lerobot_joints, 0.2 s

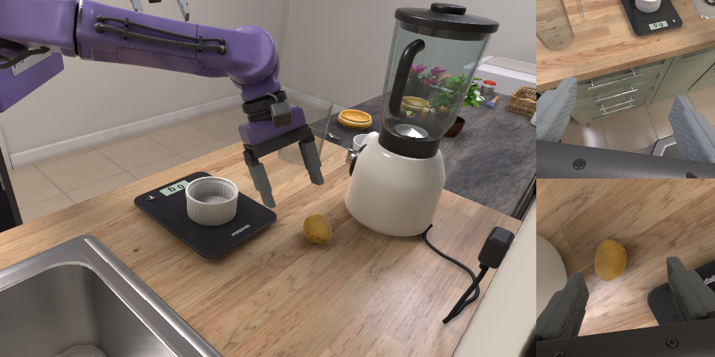R joints 112 42 55 60 73 75 65, 702 -428 101, 38 -24 -89, -88 -40 -26, 80. L joints 142 58 65 128 108 48 -19, 428 47 270, 36 -67 -65, -92 -36 -14, 94. Torso joints 748. Camera 602 -951 429, 10 85 -51, 99 -6 9
{"right_j1.pos": 112.1, "right_j2.pos": 41.6, "right_j3.pos": 55.0, "right_j4.pos": 60.4, "right_j5.pos": 73.0, "right_j6.pos": 74.7, "right_j7.pos": 65.4, "right_grip.pos": 85, "left_j1.pos": 142.2, "left_j2.pos": 58.1, "left_j3.pos": 65.0, "left_j4.pos": 128.4, "left_j5.pos": 107.5, "left_j6.pos": 47.9, "left_j7.pos": -18.9, "left_grip.pos": 100, "t1.pos": 747.5}

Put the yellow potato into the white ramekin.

{"right_j1.pos": 106.9, "right_j2.pos": 34.9, "right_j3.pos": 56.8, "right_j4.pos": 48.6, "right_j5.pos": 74.9, "right_j6.pos": 73.9, "right_j7.pos": 67.7, "right_grip.pos": 85, "left_j1.pos": 142.3, "left_j2.pos": 58.1, "left_j3.pos": 65.0, "left_j4.pos": 128.5, "left_j5.pos": 107.6, "left_j6.pos": 47.9, "left_j7.pos": -18.9, "left_grip.pos": 100, "t1.pos": 747.5}
